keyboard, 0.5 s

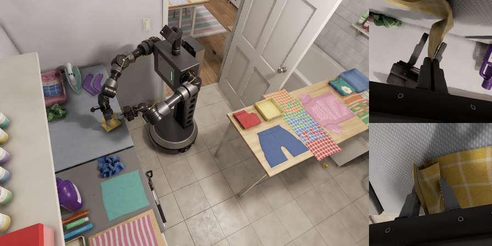R -441 1332 866, 1 97 -26, -44 24 87, 33. L -383 1300 892, -91 21 -37, 38 0 -93, 2. Base. Camera 2238, 8 83 56, 100 -9 0

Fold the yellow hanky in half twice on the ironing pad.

R> a19 s2 k1 e5 j1 x12
